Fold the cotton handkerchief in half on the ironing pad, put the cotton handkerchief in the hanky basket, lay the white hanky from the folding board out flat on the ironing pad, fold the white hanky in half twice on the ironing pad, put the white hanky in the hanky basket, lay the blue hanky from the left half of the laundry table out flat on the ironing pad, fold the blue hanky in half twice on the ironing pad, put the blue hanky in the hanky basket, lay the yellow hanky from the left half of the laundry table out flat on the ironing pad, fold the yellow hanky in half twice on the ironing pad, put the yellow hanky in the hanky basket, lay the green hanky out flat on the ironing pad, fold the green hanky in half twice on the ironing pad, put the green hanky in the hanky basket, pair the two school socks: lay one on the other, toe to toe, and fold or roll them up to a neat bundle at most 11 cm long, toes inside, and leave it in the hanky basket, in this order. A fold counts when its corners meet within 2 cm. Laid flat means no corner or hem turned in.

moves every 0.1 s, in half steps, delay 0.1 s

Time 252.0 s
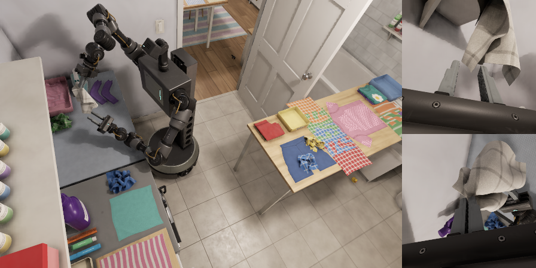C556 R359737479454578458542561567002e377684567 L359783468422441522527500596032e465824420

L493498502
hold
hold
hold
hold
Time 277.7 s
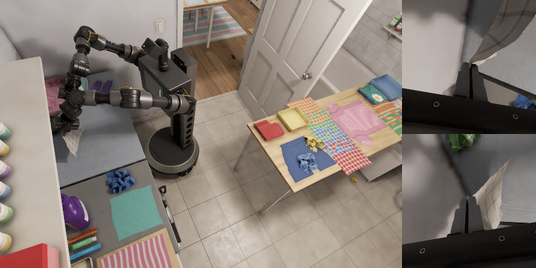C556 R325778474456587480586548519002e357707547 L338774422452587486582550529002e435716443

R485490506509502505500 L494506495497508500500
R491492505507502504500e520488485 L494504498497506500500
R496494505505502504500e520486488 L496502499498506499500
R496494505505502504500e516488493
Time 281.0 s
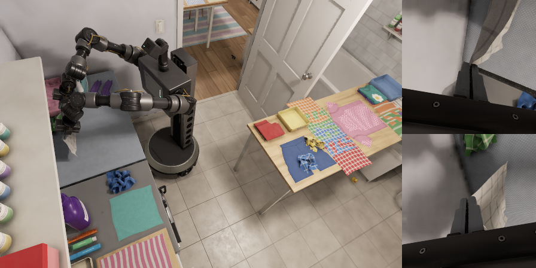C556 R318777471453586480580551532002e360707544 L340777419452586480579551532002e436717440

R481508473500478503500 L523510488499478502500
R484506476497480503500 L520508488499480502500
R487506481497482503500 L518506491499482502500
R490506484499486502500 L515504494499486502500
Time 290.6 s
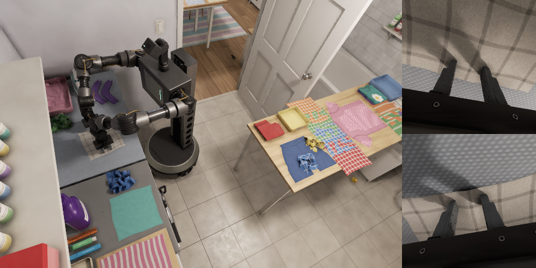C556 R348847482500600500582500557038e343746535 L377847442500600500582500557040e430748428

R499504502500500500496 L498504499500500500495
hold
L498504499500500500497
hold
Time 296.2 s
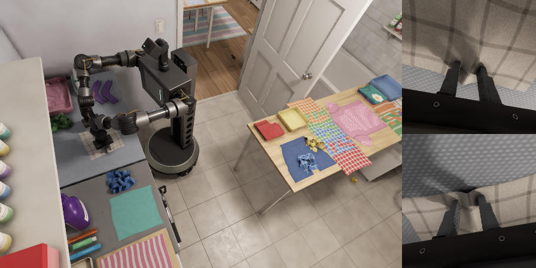C556 R348847482500600500582500557029e343746536 L377847442500600500582500557028e430748428

R497504500500500500495
R497504500500500500495
hold
hold
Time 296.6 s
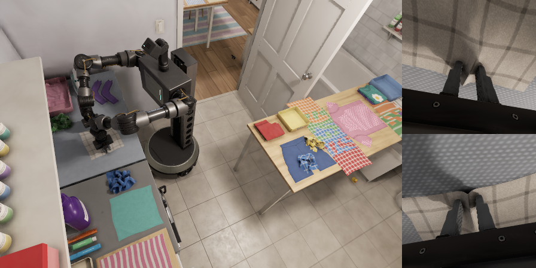C556 R348847482500600500582500557022e343746536 L376847442500600500582500557024e430748428

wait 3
R500504500500500500504
hold
hold
R499504502500500500497
hold
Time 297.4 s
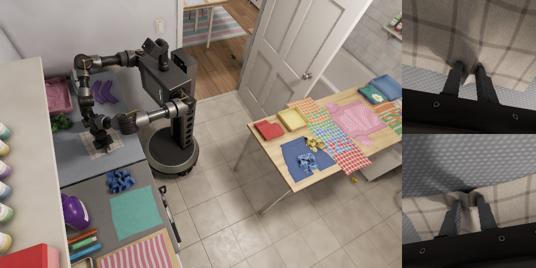C556 R348847482500600500582500557026e343746536 L376847442500600500582500557024e430748428

hold
hold
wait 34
R500504500500500500495 L501504498500500500495
hold
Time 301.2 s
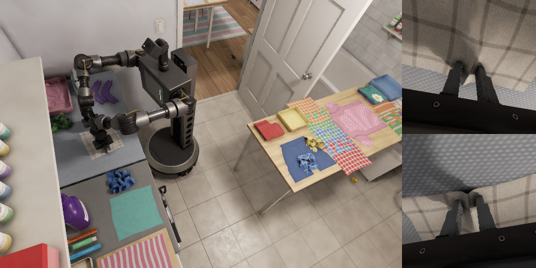C556 R348847482500600500582500557023e343746536 L377847442500600500582500557024e430748428

R499504502500500500495 L501504498500500500495
R497504500500500500497 L498504499500500500497
hold
hold
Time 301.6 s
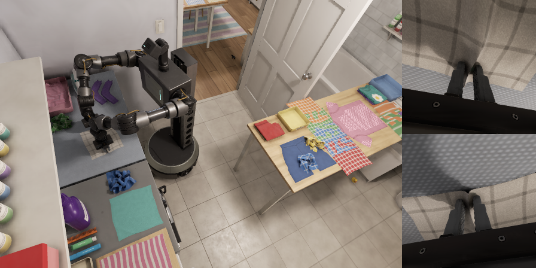C556 R348847482500600499582500557015e343746536 L377847442500600500582500557016e430748428

hold
R500504500502500501496 L500504500500500500495
hold
R500504500500500500500
hold
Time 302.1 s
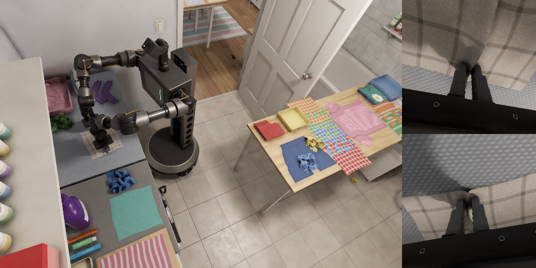C556 R348847482500600500582500557011e343746535 L377847442500600499582500557011e430748428

R499504502500500500497 L500504497500500500497
R497504500500500500504
hold
hold
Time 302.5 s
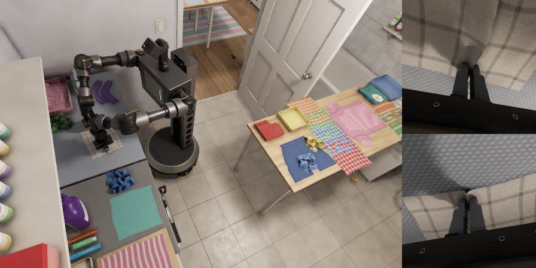C556 R348847482500600500582500557005e343746536 L377847442500600499582500557006e430748428

R500504500500500500497 L500504500500500500497
hold
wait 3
R500504500500500500504 L501504498501500498504
hold
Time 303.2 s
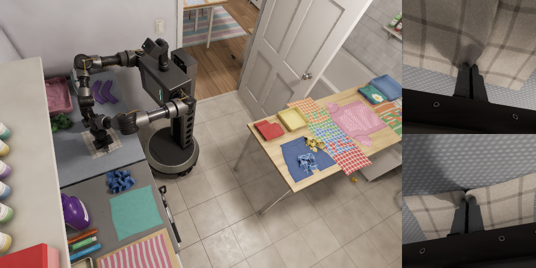C556 R348847482500600500582500557002e343746536 L377847442500600499582500557002e430748428

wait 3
R499502502 L498502499500500500500
R499498502 L498498499
R499488502499502502500 L496488499500502503500
R499474502497504503500 L493474499499504504500
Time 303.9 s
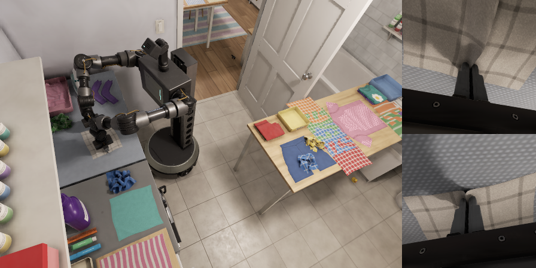C556 R348846483500600500582501557002e343746536 L376846441500600500582500557002e430748428

R499456504498508506500 L488456498496508505500
R501444508498510506500 L484444500495510506500
R497432513495514509500 L475432502495514509500
R491430516495518509500e503446531 L463428503494518510500
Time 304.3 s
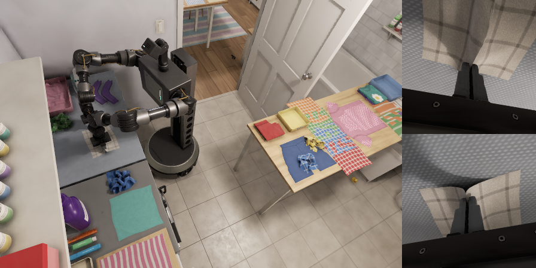C556 R348835484494600497586506551002e343738540 L373835441495600497586506550002e431740429

R481436526495524509500 L443436509494524510500
R473448535497530510500 L426446516495530512500
R469458537497532510500 L418458520497532510500
R469462534497530510500 L419462518497530510500
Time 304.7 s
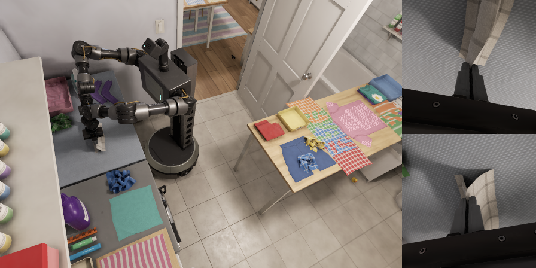C556 R344824489487599496593513535002e343731546 L361824444488599496593513535002e429735435

R473468529498526509500 L429470516497526510500
R478472526499522507500 L442472514498522509500
R483478520499518504500 L455478510498518506500
R488484514499514504500 L467484509499512504500
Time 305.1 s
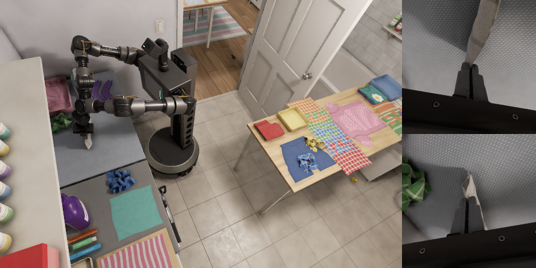C556 R338818495481598497596519518002e342726552 L347818447481598497597519518002e423735446

R492492509 L481492505499506504500
R499498504
R509506502 L506506500499502502500
R517512501499500502500 L516512503
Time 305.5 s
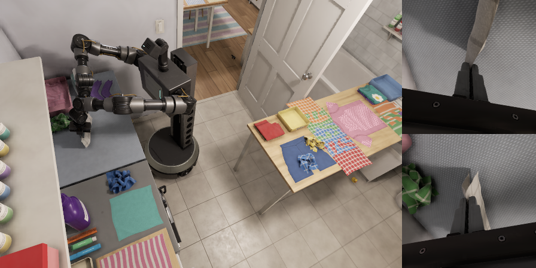C556 R338817497480598497597521514002e342725554 L344817448479598497597521513002e422736449

R526520503499502504500 L527520505500500503500
R533526504e504504483 L533526504
R537528505500500503500 L539528504500500503500
R537526505500500503500 L539526504500500503500
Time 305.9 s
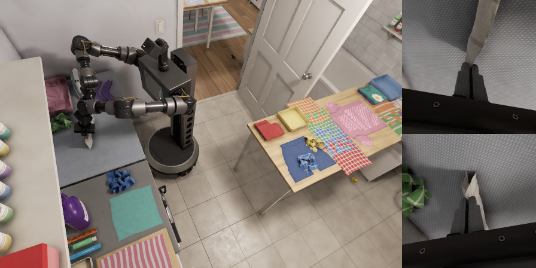C556 R343821498477597497597523513002e342726552 L349821449478597497597523513002e424735443

R537526505499500504500 L538524508500500506500
R537526505499500504500 L536526507
R535528506499500504500 L535528506499500504500
R533530504500500506500 L533530504499500504500
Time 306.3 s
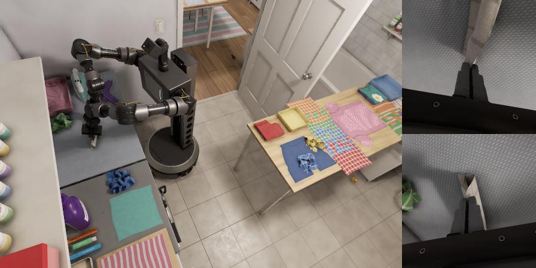C556 R350827499475597497596526513002e343728547 L357827450475597497596526513002e429735435

R532532506499500507500 L533532504499500507500
R532532506499500507500 L533532504500500506500
R535530506 L533532504500502506500
R536530504499500504500 L535530506499502504500
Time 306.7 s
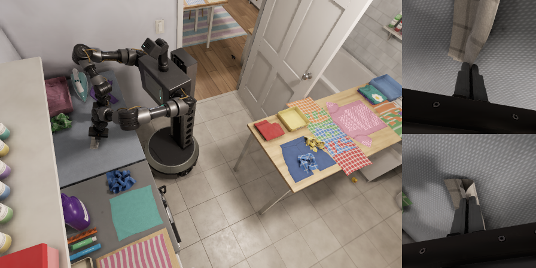C556 R357833500470595496595530512002e345732541 L364833451470595496595530513002e433738428

R535528506498500506500 L535528506498500506500
R536528507499500507500e526514454 L536528507499500507500
R537526505500500506500e530514452 L537526505500500506500
R536524504500500506500e531516453 L537526505499500504500
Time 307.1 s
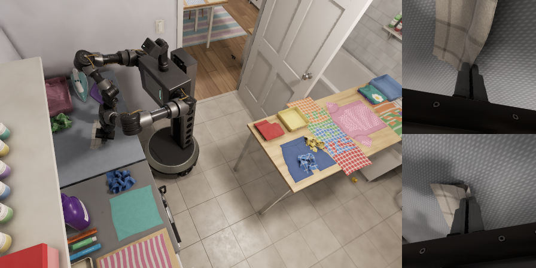C556 R365840501466594496593534512002e350736530 L372840452466594496593535512002e437742422

R535522506499500504500e529516459 L534524503499500504500
R532520506499500504500e535506459 L530520504
R525514505e534496466 L525514505500500503500
R517510501e528492476 L517508504
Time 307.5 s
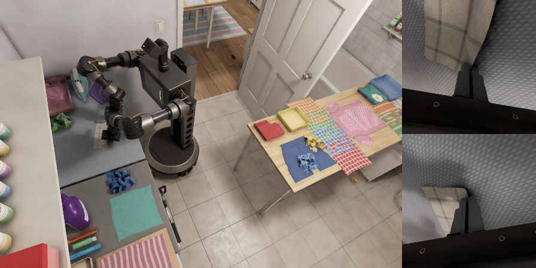C556 R371844502463593495592537512002e355738523 L378844452464593495592537512002e438744419

R510504501e515494489 L509504502
hold
R499500502
L500500500
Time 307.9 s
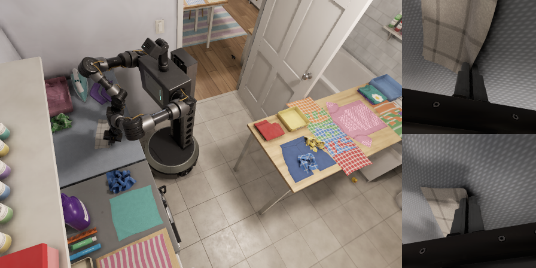C556 R373845502463593495592537512002e359737520 L379844453463593495592537512002e439744419

hold
hold
R500498500500500500514 L500500500499500502514
hold
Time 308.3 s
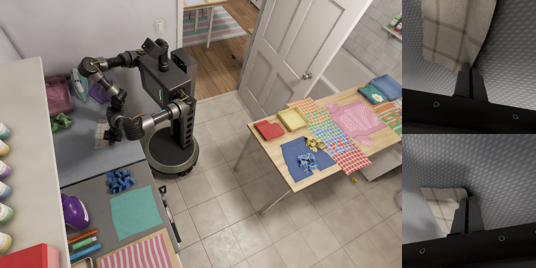C556 R373844502463593495592537512002e359737520 L379844452463593495592538512002e439744418

R500500500 L500500500500500500500
hold
hold
hold
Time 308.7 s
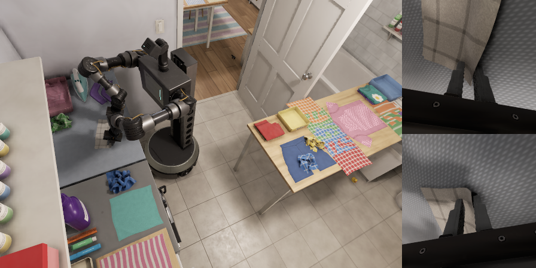C556 R373844502463593495592537512016e359737520 L379845452463593495592538512016e439744418

R504500501 L504498501
R512498502 L512498502
R519496503 L519498503
R523496504 L523498504
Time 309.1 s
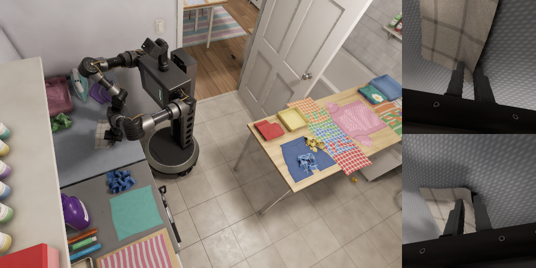C556 R374844502463593495592537512016e359737519 L381844453463593495592537512016e440744418

R525498505 L525496505
R525496505 L525494505
R517488504498496499505 L523488504503496497505
R504478501498490493500 L520478501504492493500
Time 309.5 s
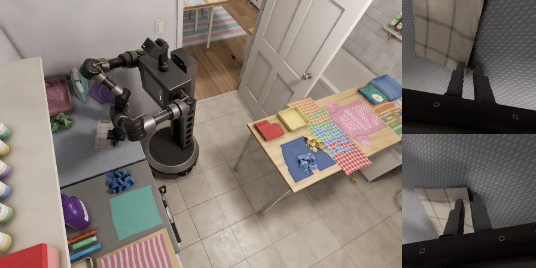C556 R379843503464593494592537513016e363736516 L386843454463593495592537513016e442743416

R489468501499482486513 L517468499507486488513
R475458502498474480500 L518458500511480483500
R464458496498468480504 L519458503513472485504
R455468488500466482500 L514468509515468489500
